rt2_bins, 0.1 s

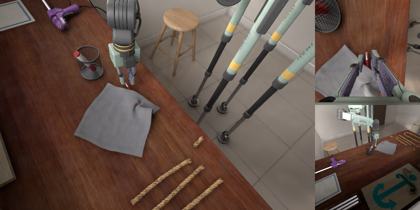R 539 365 789, 0 0 -100, -82 -57 0, 19. Camera 409 791 1312, 0 -54 -84, -98 -16 10

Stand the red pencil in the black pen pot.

0 128 128 131 128 128 138 215
